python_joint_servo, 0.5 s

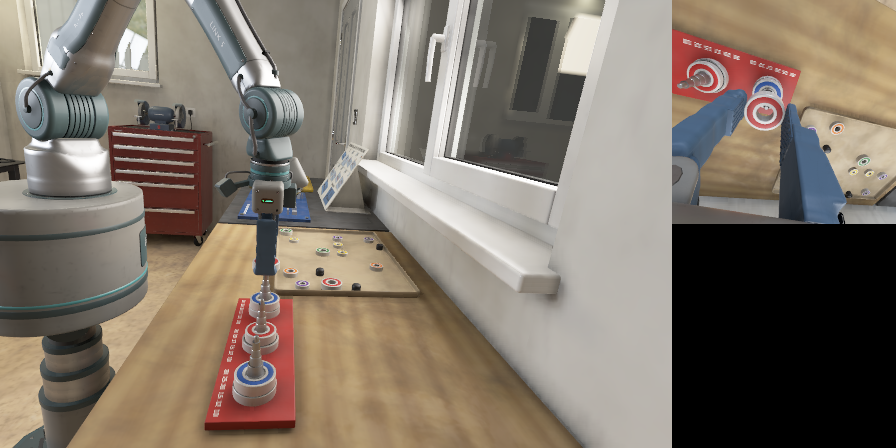R joints 55 35 107 8 41 -38, 341 -413 913, 4 9 -99, 39 91 10, 46. Torso joints 200. Base. Camera 116 -991 1156, 51 81 -27, 86 -51 9
arm.servo_j([0.968, 0.615, 1.871, 0.133, 0.709, -0.665])
arm.gripper.move(0.046)
torso.move(0.200)
base.move(0.000, 0.000, 0.000)

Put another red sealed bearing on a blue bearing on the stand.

arm.servo_j([0.966, 0.700, 1.875, 0.148, 0.621, -0.682])
arm.gripper.move(0.036)
